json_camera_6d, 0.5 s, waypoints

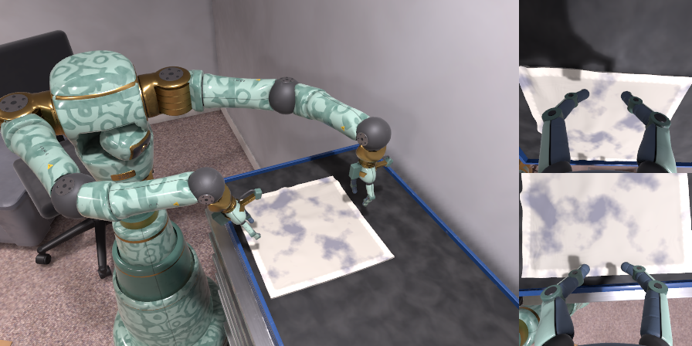R -12 115 821, 49 53 69, 34 62 -71, 32, tips 0 -22 97, 0 21 97. L 229 53 884, 2 76 65, 35 61 -71, 33, tips 0 22 96, 0 -22 97. Camera 1646, -2 -75 -66
{"right": {"position": [-0.012, 0.115, 0.821], "rotation": [0.804, -0.582, -0.120, 0.340, 0.616, -0.711], "gripper": 0.032, "thumb": [0.000, -0.022, 0.097], "index": [0.000, 0.021, 0.097]}, "left": {"position": [0.229, 0.053, 0.884], "rotation": [0.937, -0.238, 0.254, 0.348, 0.609, -0.713], "gripper": 0.033, "thumb": [0.000, 0.022, 0.096], "index": [0.000, -0.022, 0.097]}}

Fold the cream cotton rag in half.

{"right": {"position": [-0.012, 0.152, 0.847], "rotation": [0.805, -0.581, -0.120, 0.339, 0.617, -0.710], "gripper": 0.031, "thumb": [0.000, -0.022, 0.096], "index": [0.000, 0.021, 0.097]}, "left": {"position": [0.230, 0.090, 0.909], "rotation": [0.940, -0.238, 0.244, 0.340, 0.615, -0.711], "gripper": 0.032, "thumb": [0.000, 0.021, 0.096], "index": [0.000, -0.022, 0.097]}}
